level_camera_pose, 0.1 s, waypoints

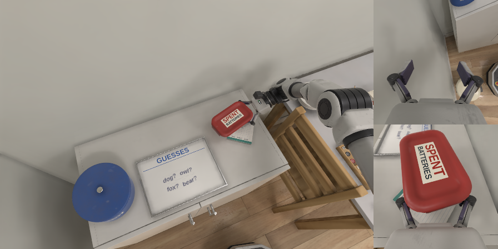R 223 819 432, -78 54 -31, -37 -1 93, 81. L -273 610 -393, -42 67 61, 90 39 19, 96. Camera 865, 1 90 44, 100 -1 0
R556705358422554469463499593081 L432653152458567561590539519096

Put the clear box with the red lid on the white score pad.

R568705359423554466460500592060
